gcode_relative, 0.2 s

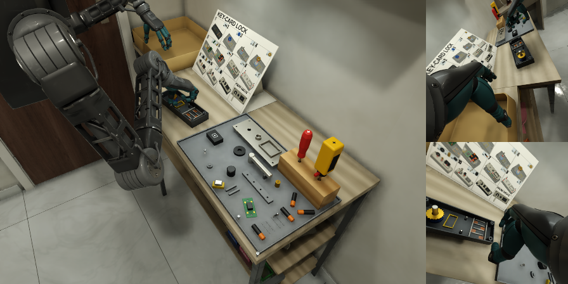R 398 -67 106, 0 -1 -100, 99 -13 0, 27, tips 16 18 107, 16 76 107, 6 44 74, -10 40 66. L 473 336 153, 0 -1 -100, -42 91 -1, 96, tips 15 12 123, 21 -106 124, 4 -106 125, -13 -107 122. Base. Camera 33 -870 783, 37 60 -71, 85 -53 -1

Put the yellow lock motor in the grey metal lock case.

T1 G91 G1 X-8.1 Y-46.5 Z1.6 A0.2 B-0.1 C-4.7 S27.3
